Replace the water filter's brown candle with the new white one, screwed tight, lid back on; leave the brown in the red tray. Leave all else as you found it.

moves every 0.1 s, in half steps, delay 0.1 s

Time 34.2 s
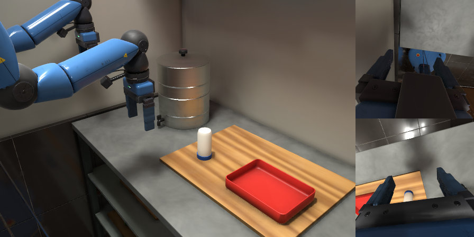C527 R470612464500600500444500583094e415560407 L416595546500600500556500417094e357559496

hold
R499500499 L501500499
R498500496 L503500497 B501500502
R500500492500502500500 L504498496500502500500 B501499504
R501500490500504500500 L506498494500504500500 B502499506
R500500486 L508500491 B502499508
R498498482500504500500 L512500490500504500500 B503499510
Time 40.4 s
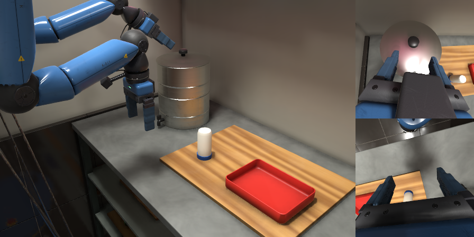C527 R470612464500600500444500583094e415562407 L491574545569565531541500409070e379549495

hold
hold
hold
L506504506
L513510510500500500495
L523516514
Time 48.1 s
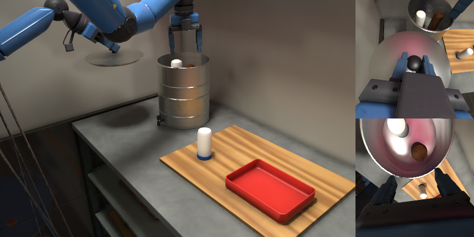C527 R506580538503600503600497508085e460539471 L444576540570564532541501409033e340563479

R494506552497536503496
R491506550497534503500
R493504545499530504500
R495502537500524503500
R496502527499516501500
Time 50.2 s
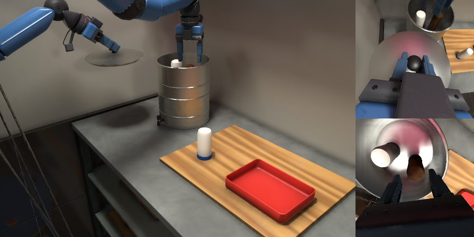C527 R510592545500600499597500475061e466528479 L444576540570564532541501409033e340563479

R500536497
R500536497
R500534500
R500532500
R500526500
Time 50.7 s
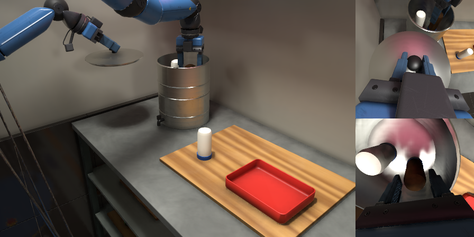C527 R510603545500600499597500475061e467526480 L444576540570564532541501409033e340563479

R500518500
R499508499
hold
hold
hold
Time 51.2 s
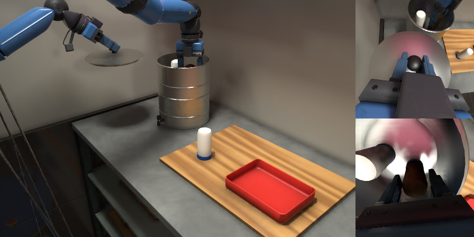C527 R510606545500600500597500475061e467525481 L444576540570564532541500409033e340563479

R500500500500500500460
R500500500500500500460
R500498500500500500460
hold
R499498499500500500460
R499498499500500500490
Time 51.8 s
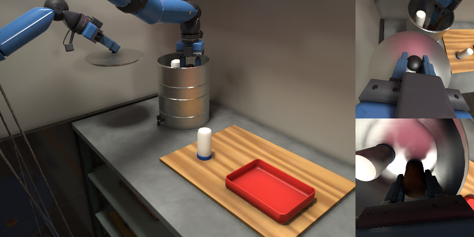C527 R510606545500600499597500475045e467524481 L444576540570564532541500409033e340563479

R499498499500500500490
R499498499500500500490
hold
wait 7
R499496499500482500500
R499496499500462500500
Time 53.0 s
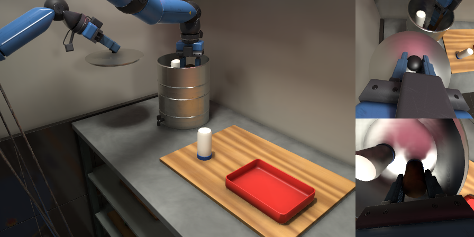C527 R510606545500600499597500476045e467525481 L444576540570564532541500409033e340563479

R499496499500454500500
R499496499500454500500
R499496499500454500500
R499496499500456500500
R499496499500474500500
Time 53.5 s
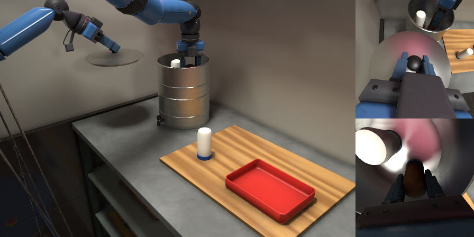C527 R510606545500600499598500519045e467525481 L444576540570564532541500409033e340563479

R499496499500492500500
hold
hold
R497496500500462500500
R497496500500424500500
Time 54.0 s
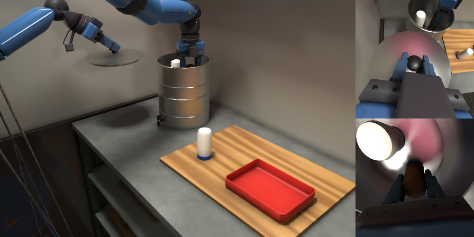C527 R510606545500600500595500530045e467525481 L444576540570564532541500409033e340563479

R497496500500412500500
R499496499500410500500
R499496499500410500500
R499496499500410500500
R497496500500410500500
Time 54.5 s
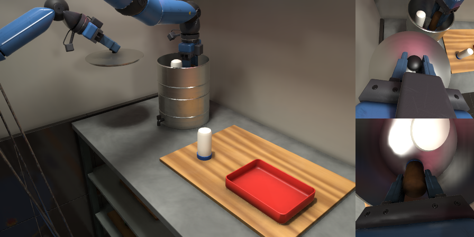C527 R510606545501600500541500591045e467526480 L444576540570564532541500409033e340563479

R497496500500410500500
R497496500500410500500
R499496499500410500500
R499496499500410500500
R499494499500410500500
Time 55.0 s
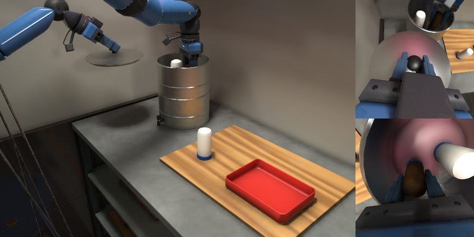C527 R510606545500600500457500590045e467526480 L444576540570564532541500409033e340563479

R499494499500410500500
R499494499500410500500
R499494499500410500500
R499494499500410500500
R499494499500410500500
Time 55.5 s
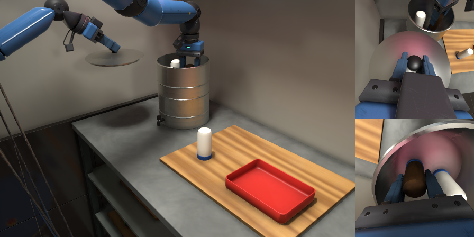C527 R510606545500600501402500518045e467526480 L444576540570564532541500409033e340563479

R499494499500410500500
R499494499500410500500
R499494499500410500500
R499494499500410500500
R499494499500410500500
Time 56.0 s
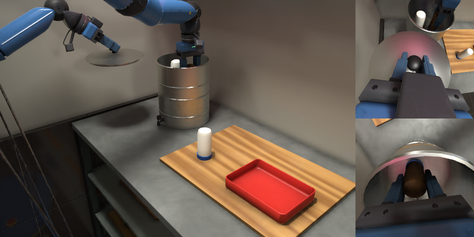C527 R510606545500600500417500444045e467526480 L444576540570564532541500409033e340563479

R499494499500410500500
R499494499500412500500
R499494499500412500500
R499494499500410500500
R499494499500410500500
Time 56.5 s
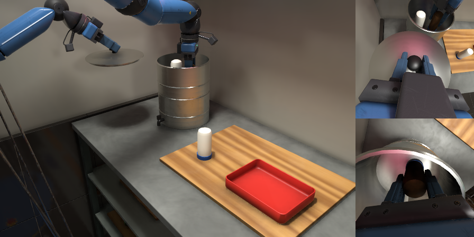C527 R510606545499600500488500401045e467526480 L444576540570564532541500409033e340563479

R500494500500410500500
R500494500500410500500
R499494499500416500500
R499494499500448500500
R499494499500482500500
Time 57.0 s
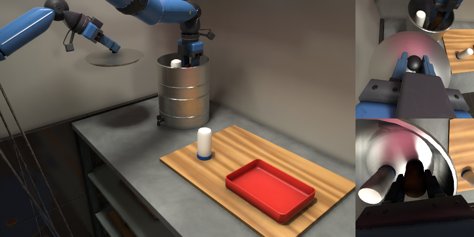C527 R510606545500600499563500423045e467525481 L444576540570564532541500409033e340563479

hold
hold
R499494499500500500514
R500496500500500500511
hold
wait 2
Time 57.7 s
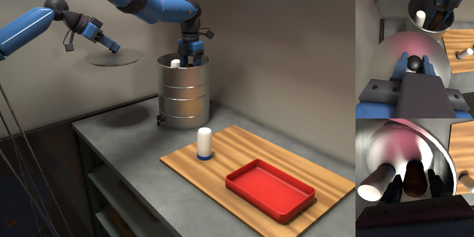C527 R510605545500600500566500425059e467524481 L444576540570564532541500409033e340563479

hold
hold
hold
hold
R499498499500546500500
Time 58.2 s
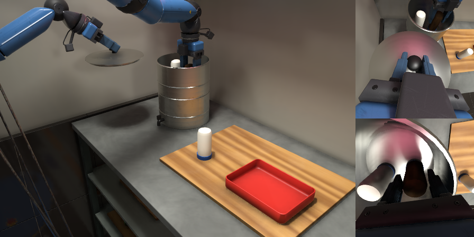C527 R510605545500600499566500425056e467524481 L444576540570564532541500409033e340563479

R499498499500590500500
R499498499500604500500
R500500500500606500500
R500500500500608500500
R500498500500606500500
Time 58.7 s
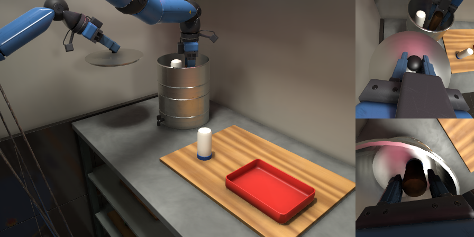C527 R510605545499600500498500400056e467525481 L444576540570564532541500409033e340563479

R499498499500606500500
R499498499500606500500
R500498500499606499500
R501500499499606499500
R500500500500606500500
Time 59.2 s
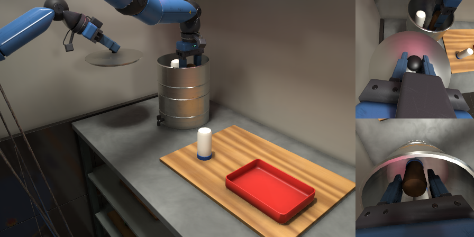C527 R510605545500600500414500449056e467525481 L444576540570564532541501409033e340563479

R499500499501606501500
R499498499500606500500
R500498497500606500500
R500498500500606500500
R499500499500606500500
